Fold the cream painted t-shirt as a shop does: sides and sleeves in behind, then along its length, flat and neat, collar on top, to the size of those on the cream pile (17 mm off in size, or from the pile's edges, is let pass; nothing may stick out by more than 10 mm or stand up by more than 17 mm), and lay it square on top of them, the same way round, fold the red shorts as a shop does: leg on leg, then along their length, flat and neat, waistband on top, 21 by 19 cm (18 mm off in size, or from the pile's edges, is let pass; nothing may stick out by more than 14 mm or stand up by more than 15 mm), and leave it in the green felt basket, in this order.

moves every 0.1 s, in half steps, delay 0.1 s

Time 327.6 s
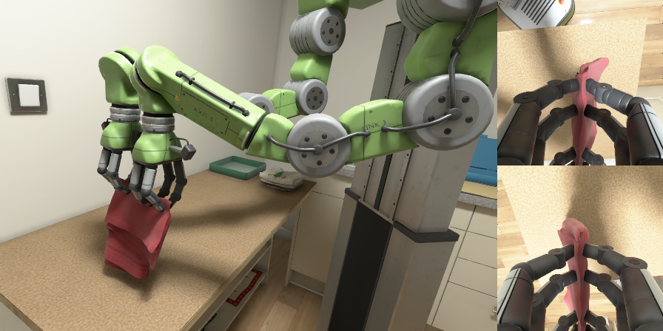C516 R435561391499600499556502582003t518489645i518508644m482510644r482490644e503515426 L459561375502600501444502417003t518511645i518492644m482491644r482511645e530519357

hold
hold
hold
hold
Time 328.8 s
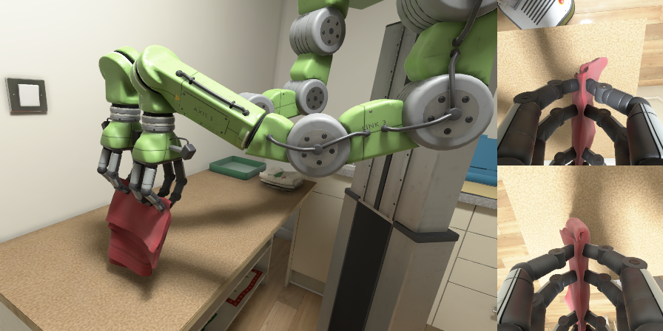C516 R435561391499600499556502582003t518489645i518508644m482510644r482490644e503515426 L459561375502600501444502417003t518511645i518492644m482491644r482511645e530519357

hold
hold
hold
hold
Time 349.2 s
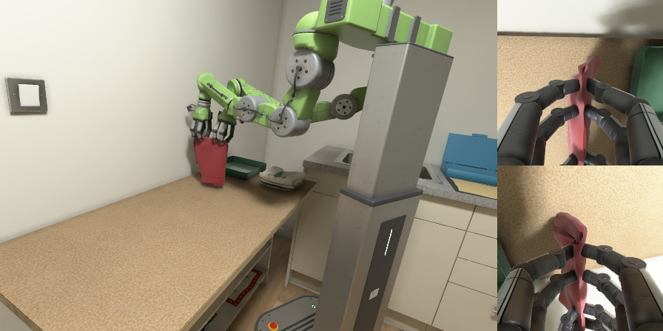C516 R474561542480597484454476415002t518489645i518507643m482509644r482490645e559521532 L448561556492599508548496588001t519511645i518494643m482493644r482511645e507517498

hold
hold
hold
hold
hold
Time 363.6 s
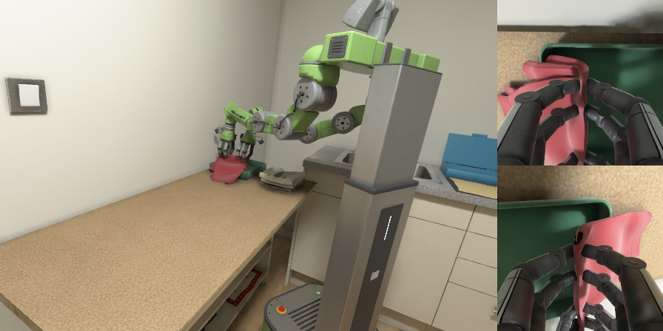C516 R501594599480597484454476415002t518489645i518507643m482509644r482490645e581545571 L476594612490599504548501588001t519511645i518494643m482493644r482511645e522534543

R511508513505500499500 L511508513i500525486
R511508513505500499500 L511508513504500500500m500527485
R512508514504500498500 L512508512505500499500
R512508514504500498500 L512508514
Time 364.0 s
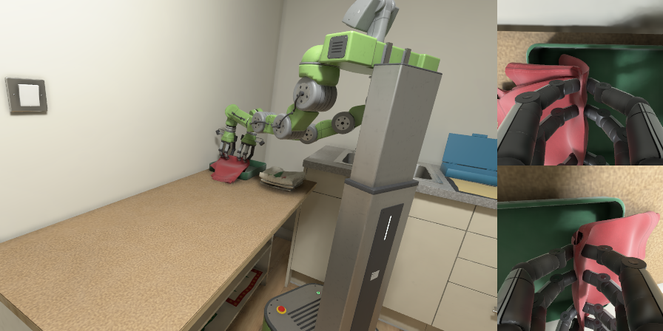C516 R502596601481597487453479414002t518489645i518507643m482509644r482490645e581545571 L477596615491599506548499588001t519511645i518494643m482493644r482511645e522534544

R512506514507500497500 L512506514504500498500
R512504514 L512506514
R512504512504500498500 L510504511504500498500
R509502508 L509500508
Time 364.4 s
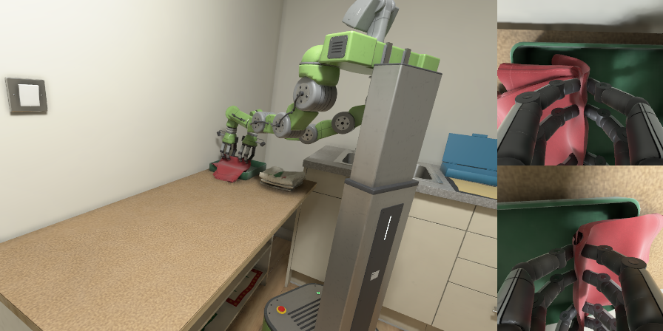C516 R504598605483598490453483413002t518489645i518507643m482509644r482490645e582545572 L479598619493599509547496588001t519511645i518494643m482493644r482511645e522534546

R507500504 L507500504503502499500t500479489
hold
R504498500
Lr500469482
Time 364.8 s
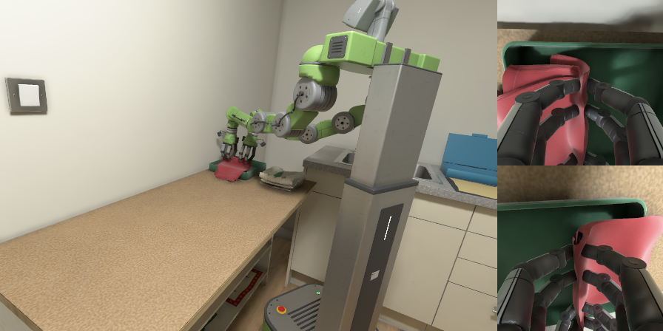C516 R505598606483598490453483413002t518489645i518507643m482509644r482490645e582545572 L480598620494599510548495588001t519511645i518494643m482493644r482511645e523534546

hold
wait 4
B503495500
B508486500
B512478500
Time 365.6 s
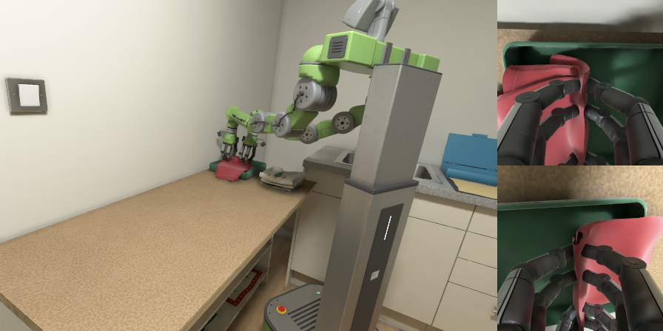C516 R505598606483598490453483413002t518489645i518507643m482509644r482490645e582545573 L480598620494599510548494588001t519511645i518494643m482493644r482511645e523534547

B511480500
hold
hold
Lm500527484
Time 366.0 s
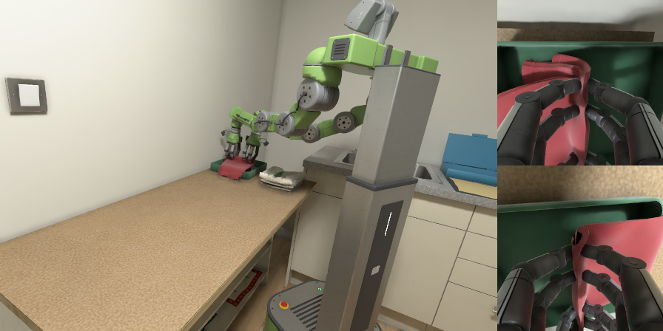C516 R510599615483598489453482413002t518489645i518507643m482509644r482490645e586545580 L485599629493599509548495588001t519511645i518494643m482493644r482511645e527534554

L493494484
hold
hold
hold
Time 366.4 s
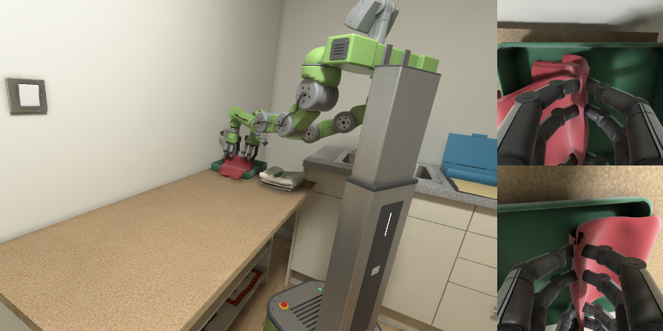C516 R508598612483598490453484413002t518489645i518507643m482509644r482490645e586545579 L483598626494599510548494588001t519511645i518494643m482493644r482511645e526534553

hold
hold
hold
hold
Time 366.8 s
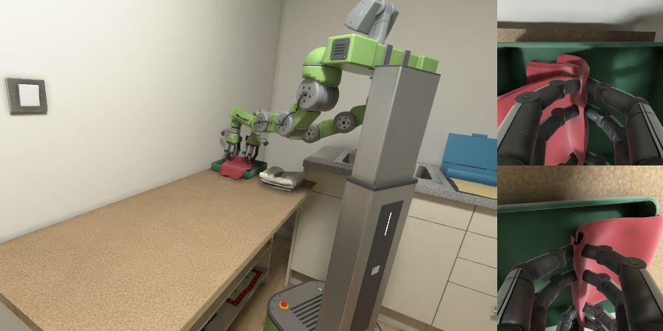C516 R509598613483598490453483413002t518489645i518507643m482509644r482490645e586545579 L484598627493599510548495588001t519511645i518494643m482493644r482511645e527534553

hold
hold
R505494503 L506494501
R507488504502502501500 L507488504
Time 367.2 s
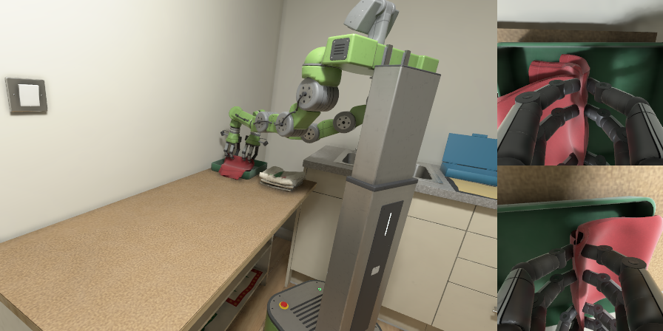C516 R509598613483598490453483413002t518489645i518507643m482509644r482490645e586545579 L483598627494599510548494588001t519511645i518494643m482493644r482511645e527534553

R509482508 L508482507
R512482512503500499500 L510482511
R512486514 L513486513
R512490514502500497500 L512490514
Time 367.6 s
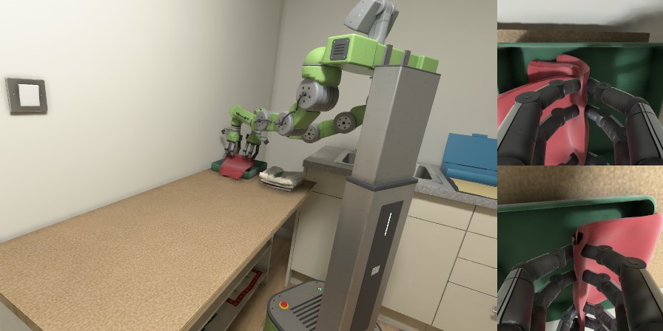C516 R510595615483598492453484413002t518489645i518507643m482509644r482490645e586545580 L485595629493599510548495588001t519511645i518494643m482493644r482511645e527532555

R513494517504500498500 L513496517503500499500
R515494518504500498500 L514494520505500499500
R514498516504500498500 L512496514505500499500
R512496512 L510494511505500499500
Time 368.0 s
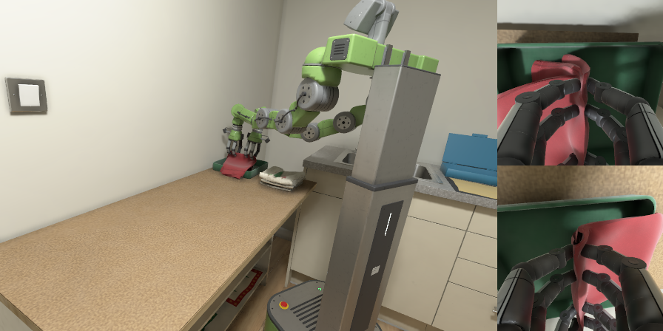C516 R512595619485599493453487413002t518489645i518507643m482509644r482490645e587544582 L487595633494599511548493588001t519511645i518494643m482493644r482511645e527530557

L507498504
hold
R503498499
hold
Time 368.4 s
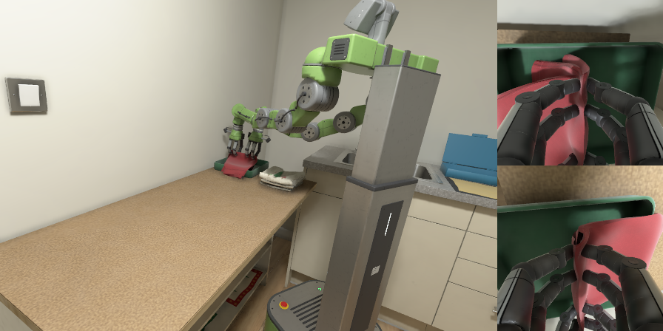C516 R513595620485599494453488413002t518489645i518507643m482509644r482490645e587544582 L488595634495599513548491587001t519511645i518494643m482493644r482511645e527530557

hold
R504498498502500501500 L504498498500500500500
hold
hold
R503496499
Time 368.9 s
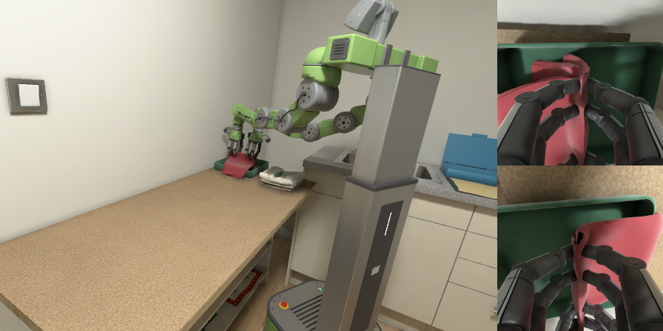C516 R513595620485599494453488413002t518489645i518507643m482509644r482490645e587545582 L488595634495599513548491587001t519511645i518494643m482493644r482511645e527530557

L502498497
hold
hold
R502494497 L502494497
R501490494 L501490494499500502500
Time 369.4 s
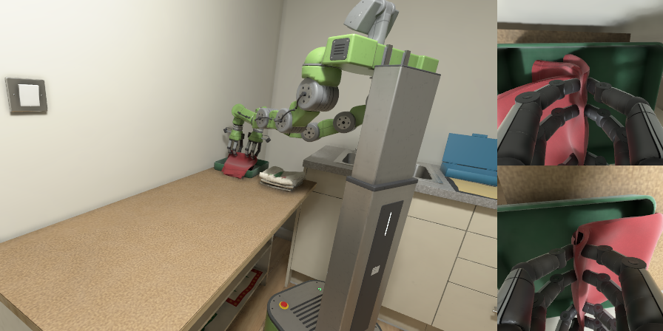C516 R513595620485599494453488413002t518489645i518507643m482509644r482490645e587544582 L488595634495599513548491587001t519511645i518494643m482493644r482511645e527530557

R499484490499502502500 L499484490
R498478487 L497478486497500501500
R495470485497500501500 L494470482496500502500
R493466481496500502500 L492466479496500502500
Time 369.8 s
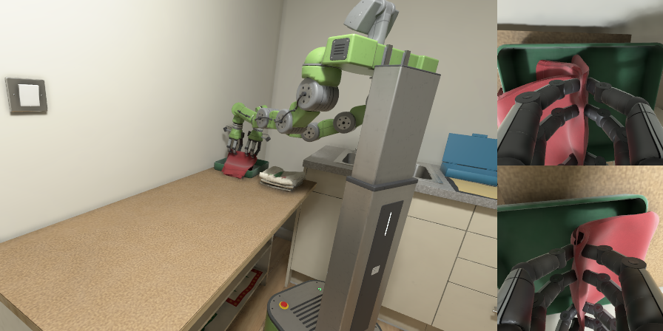C516 R512591619484599494452487413002t518489645i518507643m482509644r482490645e586543581 L487591632494599512547492588001t519511645i518494643m482493644r482511645e527529556

R490462478496500502500 L490462478496500502500
R491462473495500501500 L489462475496500502500
R489460472495500501500 L489462472496500502500
R489462472493500503500 L488464469495500501500
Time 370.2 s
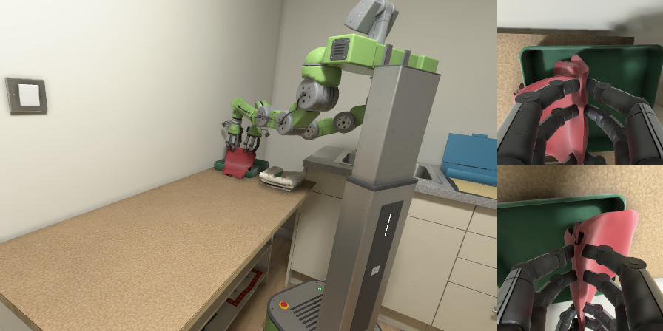C516 R509584614483598490453484413002t518489645i518507643m482509644r482490645e584541581 L484584628493599509547495588001t519511645i518494643m482493644r482511645e527528554

R489462472495500504500 L487462471
R490466470495500504500 L488466469496500502500
R488466469496500502500 L488466469496500502500
R489462472496500502500 L488464469496500502500
